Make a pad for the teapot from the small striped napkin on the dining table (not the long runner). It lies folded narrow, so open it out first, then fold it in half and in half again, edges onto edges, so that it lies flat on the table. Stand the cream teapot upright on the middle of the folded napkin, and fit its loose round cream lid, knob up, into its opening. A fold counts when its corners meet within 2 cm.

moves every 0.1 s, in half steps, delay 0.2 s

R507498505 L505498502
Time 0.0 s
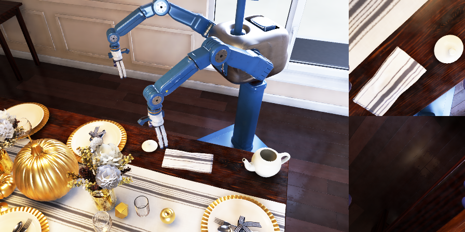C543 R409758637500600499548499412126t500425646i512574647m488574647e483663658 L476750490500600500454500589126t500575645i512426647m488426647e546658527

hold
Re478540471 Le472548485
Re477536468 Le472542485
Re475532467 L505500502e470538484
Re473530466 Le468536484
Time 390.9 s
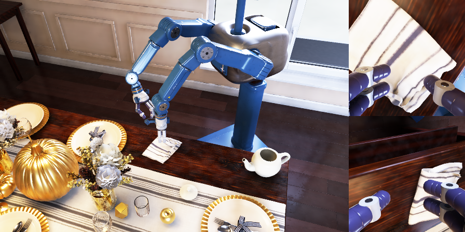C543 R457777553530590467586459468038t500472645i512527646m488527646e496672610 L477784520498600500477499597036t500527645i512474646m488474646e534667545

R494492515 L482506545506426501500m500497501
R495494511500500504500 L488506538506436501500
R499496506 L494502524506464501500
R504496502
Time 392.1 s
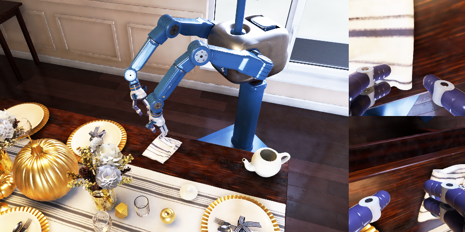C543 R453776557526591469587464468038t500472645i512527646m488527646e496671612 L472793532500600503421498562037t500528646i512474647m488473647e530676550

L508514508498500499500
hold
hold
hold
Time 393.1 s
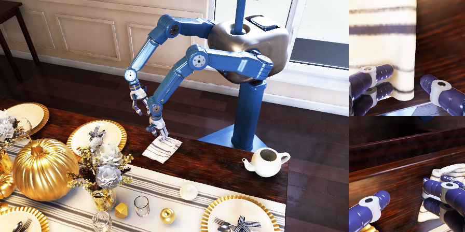C543 R453776557526591469587464468038t500472645i512527646m488527646e496671612 L473798532503600501422501562028t500523645i512479647m488478647e529679550

Lt500495500i500506500m500505500
Lt500495500i500506500m500505500
Lt500495500i500506500m500505500
Lt500495500i500506500m500505500
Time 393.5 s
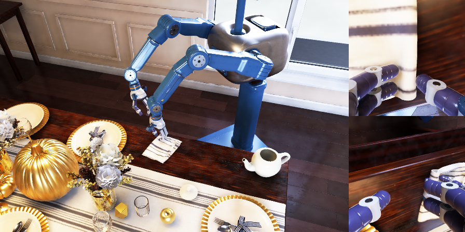C543 R453776557526591469587464468038t500472645i512527646m488527646e496671612 L473798532503600501422501562017t500518645i512484647m488483647e529679550

Lt500495500i500506500m500505500
Lt500495500i500506500m500506500
Lt500495500i500506500m500506500
Lt500495500i500506500m500506500
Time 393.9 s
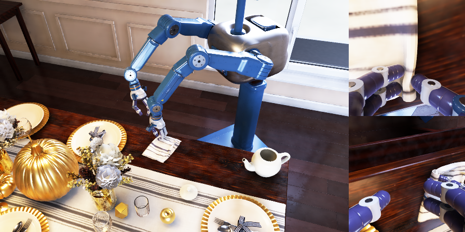C543 R453776557526591469587464468038t500472645i512527646m488527646e496671612 L473798532503600501422501562006t500512646i512490647m488488647e529679550

Lt500495500i500507499m500506500
Lt500494500i500507499m500507500
Lt500494499m500507499
Lt500497499i500504499m500503499
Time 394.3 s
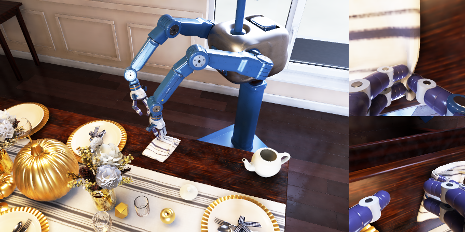C543 R453776557526591469587464468038t500472645i512527646m488527646e496671612 L473798532503600501422501562000t500508646i512494648m488493648e529679550

Lt500492496i500509496m500507496
Lt500487494i500513494m500511495
Lt500484492i500515493m500513494
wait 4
L502500505
L499500508
L493498510503500499500
L490498513
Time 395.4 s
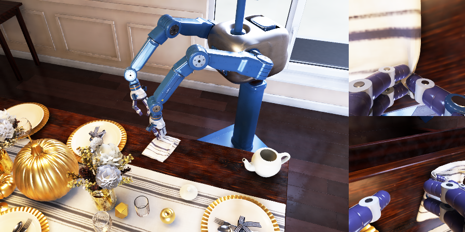C543 R453776557526591469587464468038t500472645i512527646m488527646e496671612 L472798533503600501422501562000t500507646i512495648m488495647e529680550

L493498512
L498498510502502501500
hold
hold
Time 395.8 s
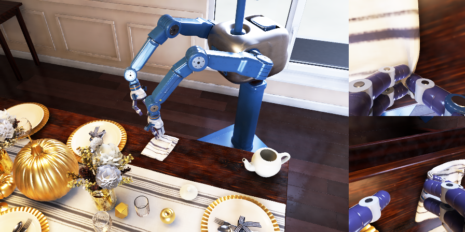C543 R453776557526591469587464468038t500472645i512527646m488527646e496671612 L470798534503600502421501562000t500507646i512495648m488495647e528681550

L502498505502500501500
hold
L505498504
hold
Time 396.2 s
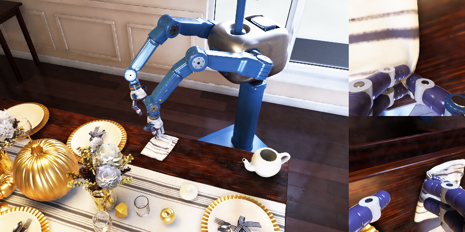C543 R453776557526591469587464468038t500472645i512527646m488527646e496671612 L470798534503600503422501562000t500507646i512495648m488495647e528682550

hold
L504492506
L502486505503500499500
hold
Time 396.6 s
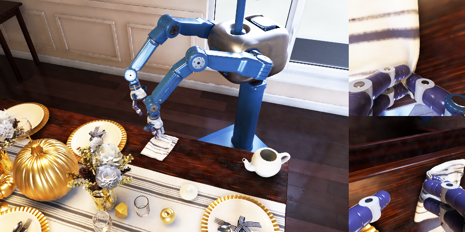C543 R453776557526591469587464468038t500472645i512527646m488527646e496671612 L470797534503600503422501562000t500507646i512495648m488495647e528681550

L504494506
hold
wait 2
L499494508502500501500
L493488512504500502500t500492495i500507495m500505496
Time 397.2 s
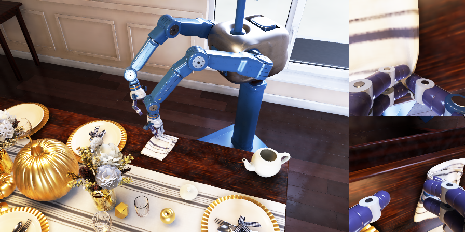C543 R453776557526591469587464468038t500472645i512527646m488527646e496671612 L470796534504600504421501562000t500507646i512495648m488495647e528681550

L490482513505500502500t500505498i500494498m500493499
L491476511505500502500t500514499i500485498m500485499
L495468507504498506500t500516500i500483499m500483500
L499462497503494508500m500488501
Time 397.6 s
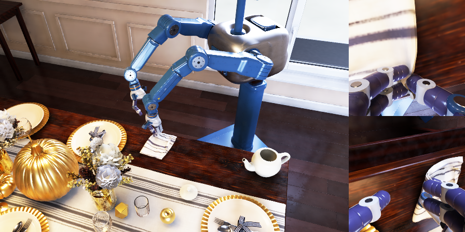C543 R453776557526591469587464468038t500472645i512527646m488527646e496671612 L467793536502600507421498561010t500514645i512488646m488487646e528680550

L495462481500492511500t500505501i500494501
L491470466495490511500t500501500
L483480449490486509500
L475490439487486505500
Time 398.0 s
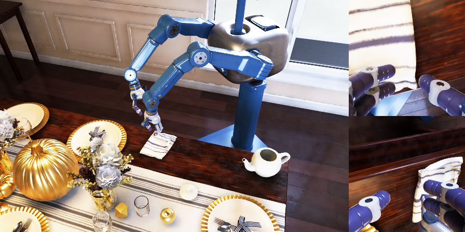C543 R453776557526591469587464468038t500472645i512527646m488527646e496671612 L464786530494600504417493556027t500523645i512478647m488479647e530675549

L472496435488486503500
L474498436488486503500
L481498448490488502500
L493500466493492501500
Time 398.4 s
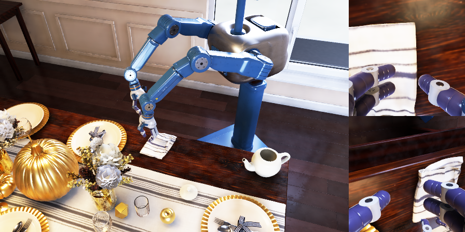C543 R453776557526591469587464468038t500472645i512527646m488527646e496671612 L457786515493600495412496547027t500522645i512479647m488479647e530680541

L501498487
hold
L507496505
hold
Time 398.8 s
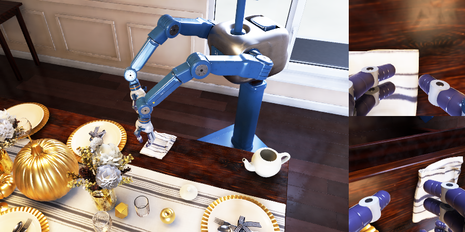C543 R453776557526591469587464468038t500472645i512527646m488527646e496671612 L456786511493599493411497545027t500522645i512479647m488479647e530683539

hold
hold
L526494516501534498500t500499500i500502499m500502499
L546492529500566496500t500495498i500505498m500505498
L555490533501580494500t500498499i500502499m500502499
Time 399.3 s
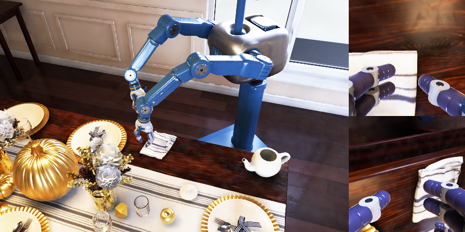C543 R453776557526591469587464468038t500472645i512527646m488527646e496671612 L458785513492599494419497558026t500522645i512479646m488480647e530681539

L557488534502586495500t500494498i500505499m500505499
L553492532503584497500t500491497i500507498m500507498
L553494532503584497500t500490497i500508498m500508498
L552498532501582498500t500504502i500497501m500497501
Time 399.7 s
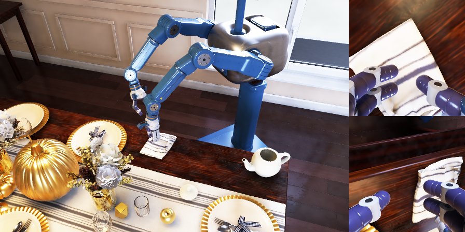C543 R453776557526591469587464468038t500472645i512527646m488527646e496671612 L468784518492600498461499592015t500516643i512484645m488484645e533670543

L550500531500582500500
L548502530499580502500
L549504528498578505500i500497501
L545506526499574506500
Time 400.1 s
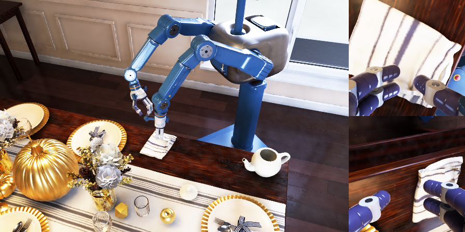C543 R453776557526591469587464468038t500472645i512527646m488527646e496671612 L478784524493600501519500598020t500519645i512482646m488483646e535664547

L544508528499572506500
L543508528499568506500
L541508527501562507500
L539508526501558507500
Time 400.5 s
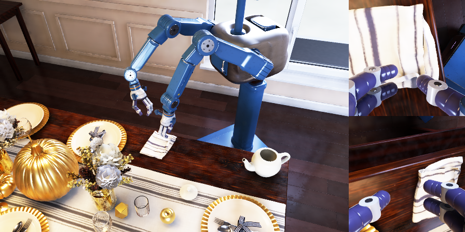C543 R453776557526591469587464468038t500472645i512527646m488527646e496671612 L488787529489599505569504573021t500520645i512481646m488482646e537660551

L534506522501550507500
L521502516500530504500
L511500509502512501500
hold
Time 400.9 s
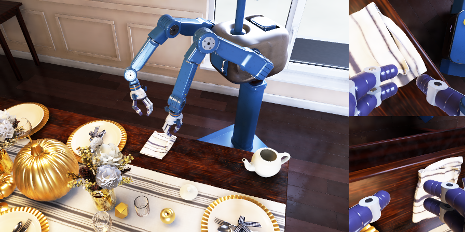C543 R453776557526591469587464468038t500472645i512527646m488527646e496671612 L492788531487599508586507551021t500520645i512481646m488482646e538659551

hold
hold
hold
L500512504500496509500t500513500i500487500m500487500
L496528498500490515500t500517500i500483500m500482500
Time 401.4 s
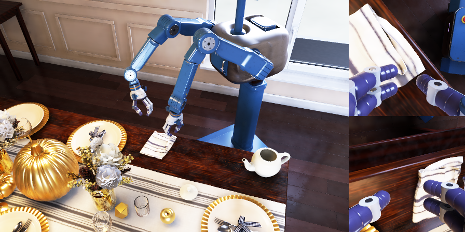C543 R453776557526591469587464468038t500472645i512527646m488527646e496671612 L493788531488599509587506550021t500520645i512481646m488482646e538659551

L497534497500490515500
L501532498501494512500t500508500i500491500m500491500
L505528502501496507500
L508522506
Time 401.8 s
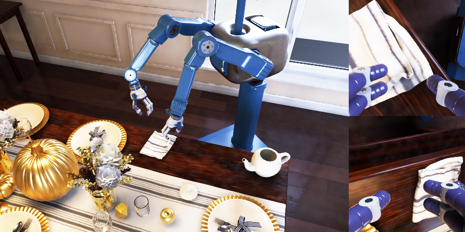C543 R453776557526591469587464468038t500472645i512527646m488527646e496671612 L490795529478597508582514555054t500536645i512466646m488465646e536663546

L512516507
L512510507499500502500
L508506506
L507506505
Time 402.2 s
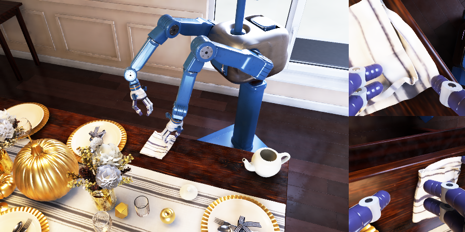C543 R453776557526591469587464468038t500472645i512527646m488527646e496671612 L490798529477597508582515556055t500537645i512464646m488464646e535666545

L503506503
L500506500
L496504498t500499501
L496504498
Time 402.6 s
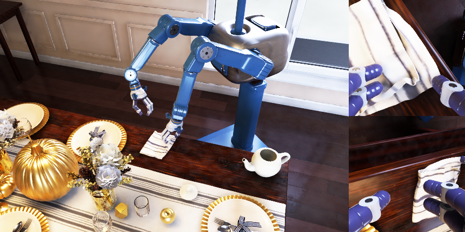C543 R453776557526591469587464468038t500472645i512527646m488527646e496671612 L489798529477597508582514556058t500539645i512464646m488464646e535666544

L496504498t500497501
L495506498t500496500
L495506498t500495500
L496504498t500494500
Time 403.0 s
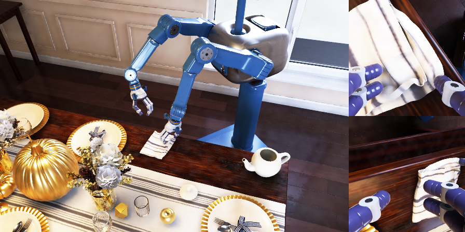C543 R453776557526591469587464468038t500472645i512527646m488527646e496671612 L487798527478597508582514556059t500540646i512464646m488464646e535667542

L500504500
hold
Lt500496500
hold
